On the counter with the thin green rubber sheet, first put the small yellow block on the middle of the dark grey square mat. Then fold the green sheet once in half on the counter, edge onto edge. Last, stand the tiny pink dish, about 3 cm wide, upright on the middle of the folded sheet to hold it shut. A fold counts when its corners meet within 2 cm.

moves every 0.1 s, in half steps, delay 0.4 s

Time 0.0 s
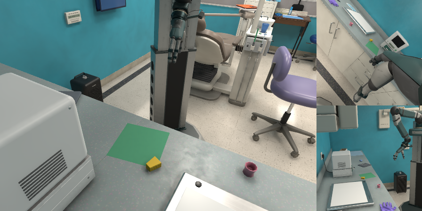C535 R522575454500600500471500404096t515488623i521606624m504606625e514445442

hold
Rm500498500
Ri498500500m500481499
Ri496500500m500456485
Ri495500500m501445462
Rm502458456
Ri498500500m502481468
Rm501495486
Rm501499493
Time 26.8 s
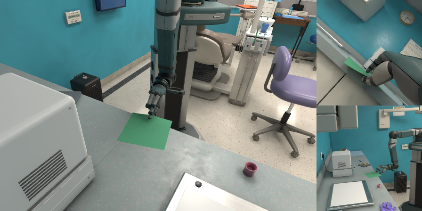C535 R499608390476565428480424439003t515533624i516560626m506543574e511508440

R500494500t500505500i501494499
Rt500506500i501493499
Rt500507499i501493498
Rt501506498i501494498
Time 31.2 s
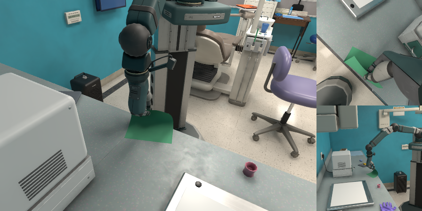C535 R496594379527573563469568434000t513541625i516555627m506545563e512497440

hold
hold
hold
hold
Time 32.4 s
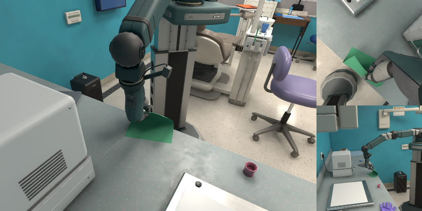C535 R496594375530566569471575441000t513541625i516555627m506545563e512515439

R497510478488494503500
R498512480490496503500
R499512482490496503500
R498516483489496504500
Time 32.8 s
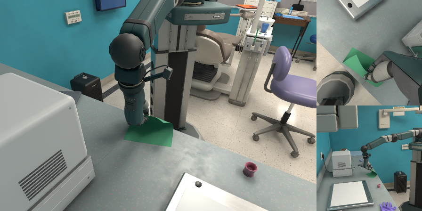C535 R495595371525571566473570434000t513541625i516555627m506545563e512515439

R497514485490496503500
R499510492493498502500
hold
hold
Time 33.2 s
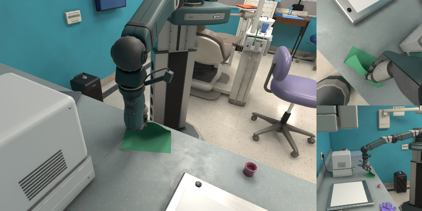C535 R494598367521576561475565428000t513541625i516555627m506545563e513517439

hold
hold
R499492507503502500500
R501482516507504498500
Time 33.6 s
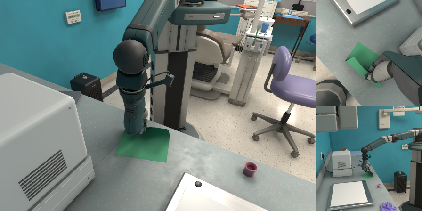C535 R494599365520579558475561425000t513541625i516555627m506545563e513516439

R504478521507506498500
R504478521507506498500
R504478521507506498500
R501478521508506499500
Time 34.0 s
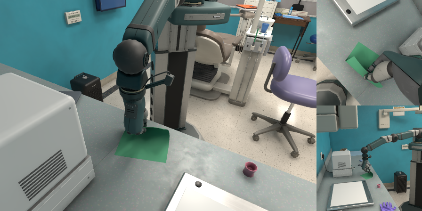C535 R494598366520578559474562426000t513541625i516555627m506545563e513513439

R501478521508506499500
R501480521508506499500
R502480520507506498500
R504478521508506499500
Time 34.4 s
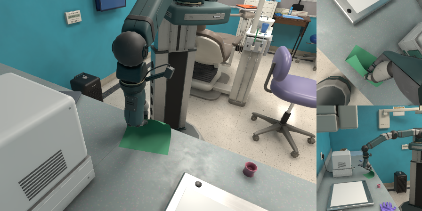C535 R495594370524575562472566431000t513541625i516555627m506545563e512504439

R503478522508506499500
R502480520508506499500
R501486511
hold
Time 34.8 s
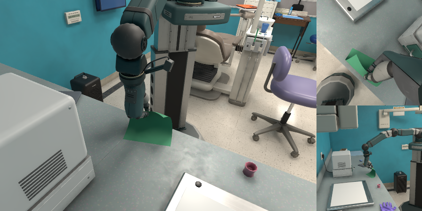C535 R496590375528571564470570435000t513541625i516555627m506545563e512499440

hold
hold
hold
hold
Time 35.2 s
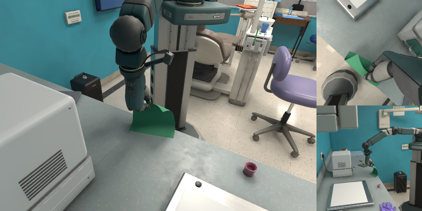C535 R496586378531568566469573439000t513541625i516555627m506545563e512495441

hold
R500506510511510499500
R500514520522518497500
R500522526525522497500
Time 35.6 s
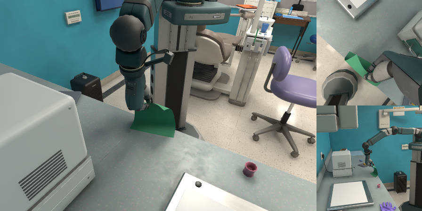C535 R496586378531568567469573439000t513541625i516555627m506545563e512495441

R500522523522520497500
R502522520520516498500
R502524520517512498500
R502526517511508499500
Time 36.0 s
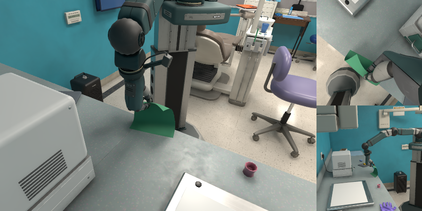C535 R496587381537561570465579449000t513541625i516555627m506545563e511504440

R503528515507506501500
R503532515
R503538512
R499532507500500500500
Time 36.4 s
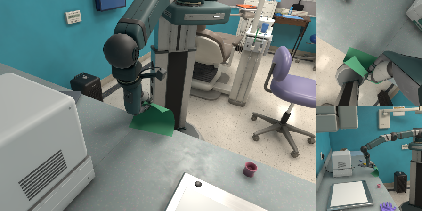C535 R497592385545551573461585464000t513541625i516555627m506545563e510515440

R500524500499500502500
R498510480490500503500
R495500461482498506500
R492496448477498507500
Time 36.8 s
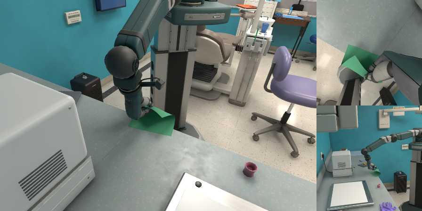C535 R498599388547550573461586467000t513541625i516555627m506545563e510518441

R492496445474498508500
R492496448475498509500
R493496454477496507500
R495498458478494506500
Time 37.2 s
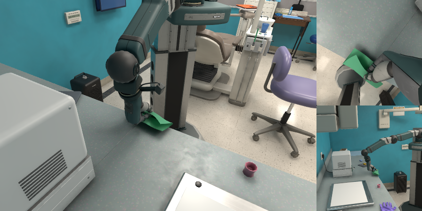C535 R497601383545557569459582460000t513541625i516555627m506545563e510521441

R495500458479494507500
R494500459479494507500
R494502465481494505500
R497500478
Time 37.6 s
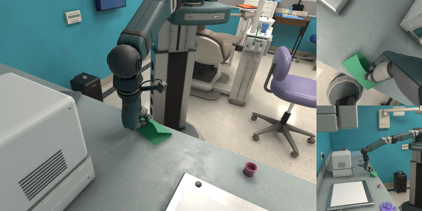C535 R495601372540570559456571446000t513541625i516555627m506545563e511519440

R499500492496498502500
hold
hold
hold
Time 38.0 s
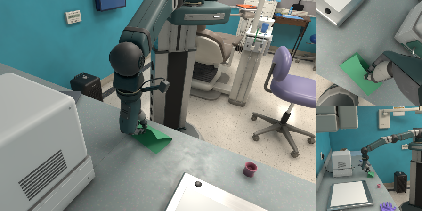C535 R494601364534579551455562435000t513541625i516555627m506545563e512518440

hold
R501502493496496502500
R498504486493490502500
R498504483490488503500
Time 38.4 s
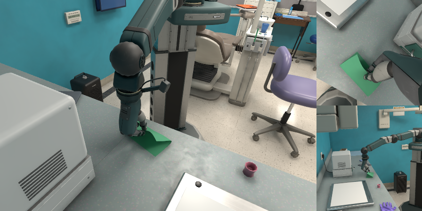C535 R493601364534579551456561434000t513541625i516555627m506545563e512518440

R498506483489488504500
R499504482489488504500
R501504483490488503500
R500504490493492502500
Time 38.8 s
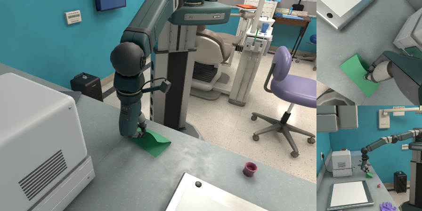C535 R493602361530582549458558430000t513541625i516555627m506545563e512519440

hold
hold
R500500500
hold
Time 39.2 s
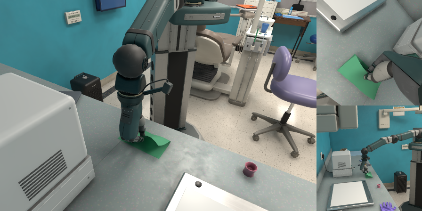C535 R493603358524585546463552423000t513541625i516555627m506545563e513518439

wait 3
R498500483489496504500t504514495i503483494
R496498469477492507500t503502498i501495498m500499503
R497496462471490511500t502485500i499513500m500499506
R497496462469490511500t501475500i497526500m500498509
R495496464469490511500t501475500i498525499m500499508
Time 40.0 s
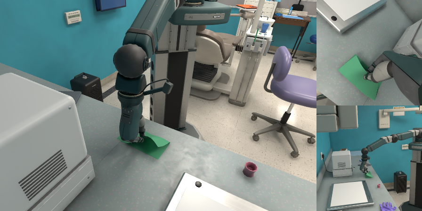C535 R493603358524586545463551423000t513541625i516555627m506545563e513516439

R496494469470490512500t500485500i499514499m500499504
R499488479470492512500m500501503
R500484487470492512500t500499500
R499488494481494508500
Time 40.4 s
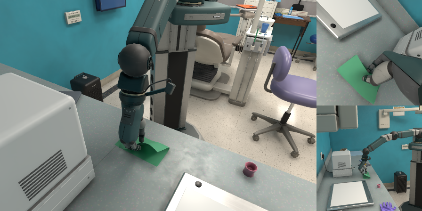C535 R491603349514595528465531412017t515525625i516571627m506543570e514506439

hold
hold
R500500500
hold
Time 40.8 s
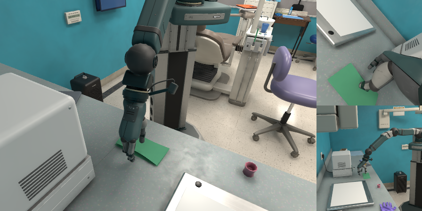C535 R491600345505599509469510405031t515515625i515579626m506544574e514497440

hold
hold
R501484498
R508466499
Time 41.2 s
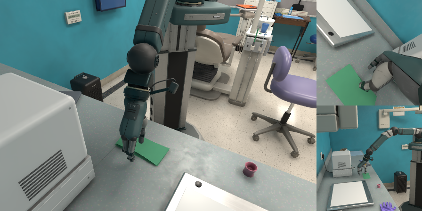C535 R491600345504600508470509405031t515515625i515579626m506544574e514497440

R534460496500496500500
R562468495499490502500
R587480489497484500500
R600490489496482502500
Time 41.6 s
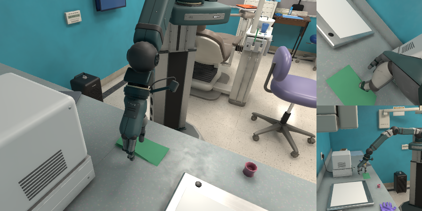C535 R491597344504600508470509405031t515515625i515579626m506544574e515494440

R607498489497482500500
R610500489497482500500
R608500488497482500500
R608500488496482502500
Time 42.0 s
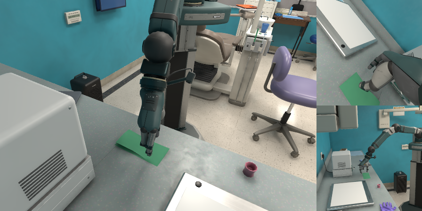C535 R507592342503600506479507403031t515515625i515579626m506544574e522488440

R610500489494482501500
R610500489496482499500
R610500489497482500500
R607502489497482500500
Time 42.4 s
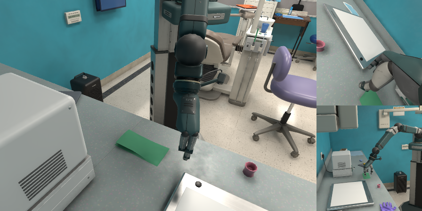C535 R528592340501600505492505400031t515515625i515579626m506544574e532487438

R601506490496484499500
R590512492496486499500
R572516492497490500500
R549518495500492500500
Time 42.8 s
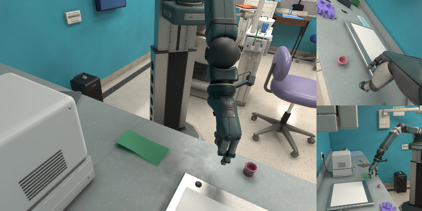C535 R550592338500600502504502400031t515515625i515579626m506544574e542489438

R527512498
hold
hold
hold
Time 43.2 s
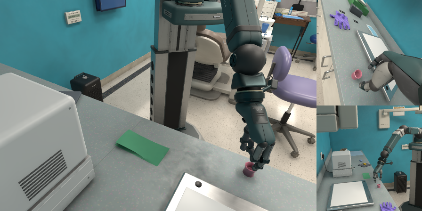C535 R565595336500600500513500401031t515515625i515579626m506544574e548495437

R500520500
R502540501
R502550501
R502542501
R502524501
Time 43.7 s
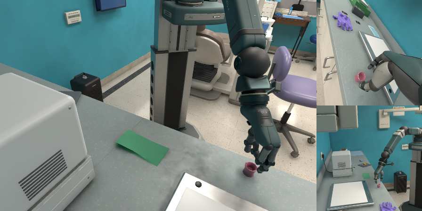C535 R566596336500600500513500401031t515515625i515579626m506544574e549496437

hold
R500500500
hold
Rt500506500i500494500
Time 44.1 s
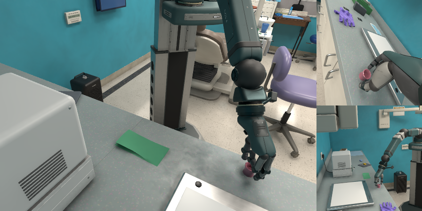C535 R566605336500600501513501401031t515515625i515579626m506544574e549503436

R501498498
R502498497i500494500
R502500497t500505500i500494500
Rt500504500i500494500
Rt500504500i500494500
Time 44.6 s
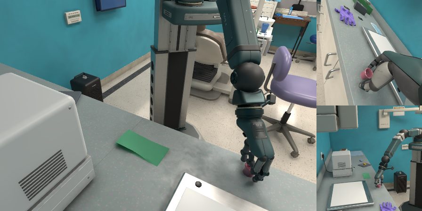C535 R566606336500600501513501401027t515518625i515576626m506544574e549503436

Rt500505500i500494500
Rt500505500i500494500
Rt500505500i500494500
R500496500t500502499i500497499
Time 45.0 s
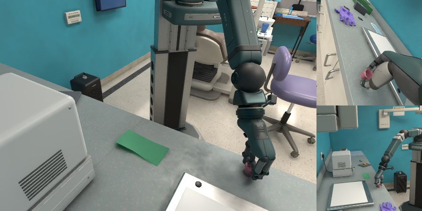C535 R567606336500600501513501401018t515523625i515569626m506544574e549504436

R500482500t500506498i501493497m500500499
R494464501t501511497i502489496m500500497
R472450506500504500500t501513497i502488497
R443450514500508500500m500500497
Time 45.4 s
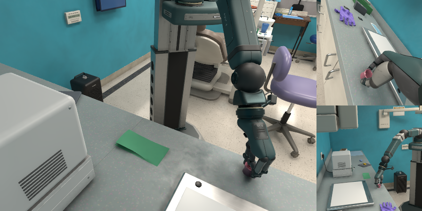C535 R567606336500600501513500401012t515527625i515564626m506544574e549504436

R414466522500512500500m500500497
R398484527500516500500m500500497
R391496529500518500500m500500497
R389498528500518500500
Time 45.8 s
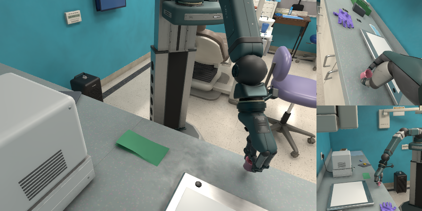C535 R563598336500600500511500401010t515528624i516563625m507544572e547494437

R387500528502518501500m500500497
R387500528502518501500
R387500528502518501500
R388500530500518500500m500500497
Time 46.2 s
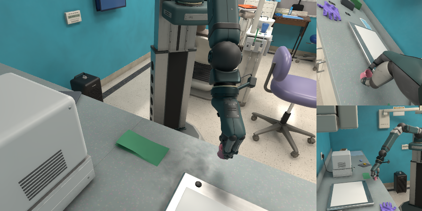C535 R543595342500600500500500400010t515528624i516562626m507544568e537485439

R387500528500518500500
R388502530500518500500
R398510527500516500500
R412518522500514500500
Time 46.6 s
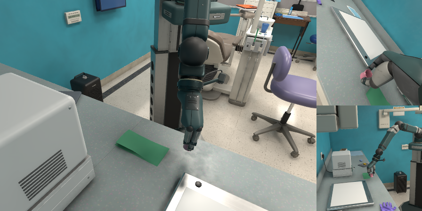C535 R521595348500600500487500401010t515528624i516562626m507544566e527481441

R441534515502510501500
R468544508
R489542504
R496532502
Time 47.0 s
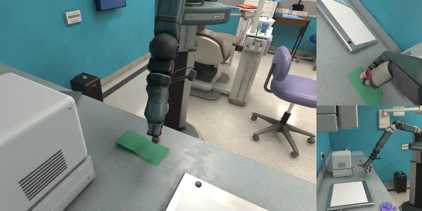C535 R499596354500600500475500403010t515528624i516562626m507544563e517481443

hold
R500504500
hold
hold
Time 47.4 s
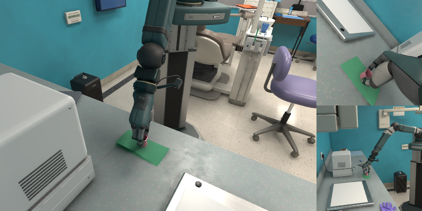C535 R494604355500600501472501404010t515528624i516562626m507544563e515488441

hold
hold
hold
hold
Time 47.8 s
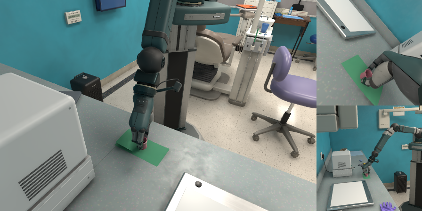C535 R494605355500600500472500404010t515528624i516562626m507544563e515488441

R500498500t501507498i501493498
R500496500t500501500i500499500
R500494500t500498500i500502500
R498490499t500496500i500504500
R498482499t500492500i500509500m500500502
R500474500t500485500i500517500m500498504
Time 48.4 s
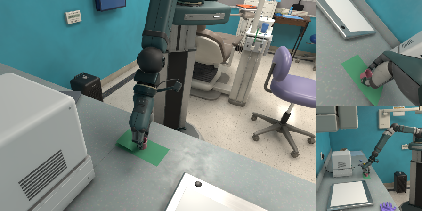C535 R494605355500600500472500404011t516528624i516562626m507544563e515488441

R500464500t500489500i500514500m500499507
R500460500t500494500m500499507
R500462500i500502500m499501506
R500470500
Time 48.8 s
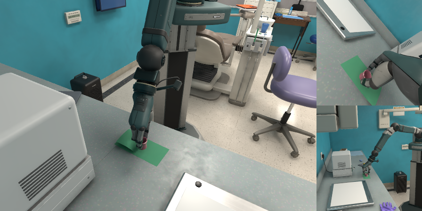C535 R493603355500600500472500404020t515522625i515569626m507544564e515485442

R500482500m500501502
hold
Rm500500501
hold
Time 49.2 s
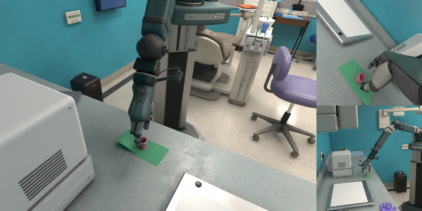C535 R493595355500600500472500404034t515513625i515581626m506543572e516480444

R500502500
R502516501t500505499i500496499
R502532501t500503500
R500544503t500505500i500496500
R499546502t500499500i499500500
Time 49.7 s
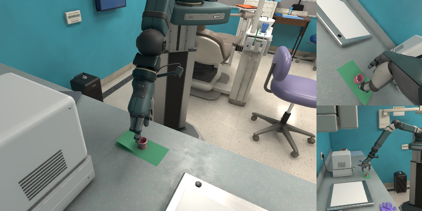C535 R493594355500600501472500404034t515513625i515581626m506543574e516479444

R499540502t499500500
R500530500t500499500i500501500
R502518501
hold
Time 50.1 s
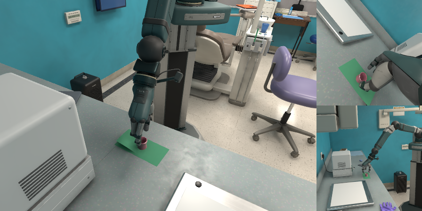C535 R494600356500600501472501404028t515517624i515577625m506543574e515485442

hold
hold
Rt500505500i500495500
hold
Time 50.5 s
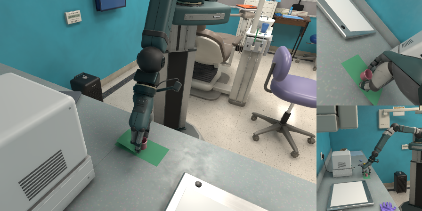C535 R494606356500600501472500404029t515516624i515578625m506543574e515488441

Rt500505500i500495500
Rt500504500i500495500
Rt500504500i500495500
Rt500504500i500495500
Rt500504500i500495500
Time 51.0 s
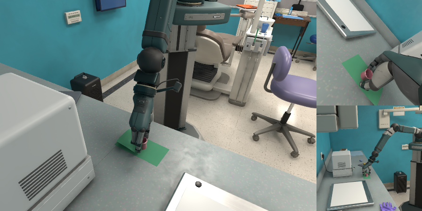C535 R494606356500600501472500404023t515520624i515574625m506543574e515488441

Rt500504500i500495500
Rt500504500i500495500
Rt500505500i500494500
Rt500501500i500498500
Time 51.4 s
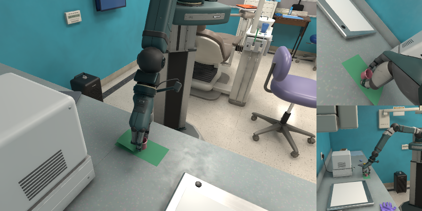C535 R494606356500600501472500404016t516524624i516568626m506543574e515488441

Rt500505498i500494498m500500499
Rt500510497i501490496m500500497
Rt501512497i502489496
Ri502490497m500500497
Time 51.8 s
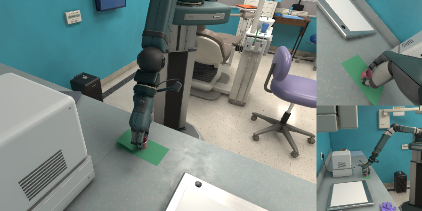C535 R494606356500600500472500404011t516527625i515564626m506543574e515488441

Rt501513497i502490497m500500497
Rm500500497
Rt501512497m500500497
hold
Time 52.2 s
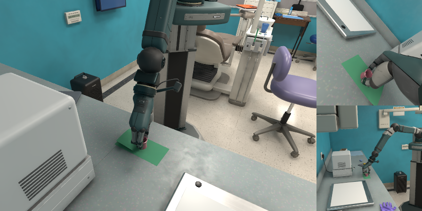C535 R494606356500600501472500404010t515528624i516563625m506544571e515488441

R500496500i501489497m500500497
R500480500
R496464502500502500500m500500497
R481456508500504500500
R465462519500506500500m500501498
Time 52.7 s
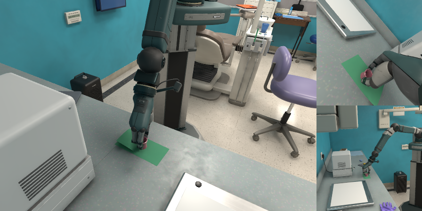C535 R494606356500600501472500404010t515528624i516563625m506544568e515488441

R450482525500510500500
R446504527500510500500
R457528522500508500500
R473540515
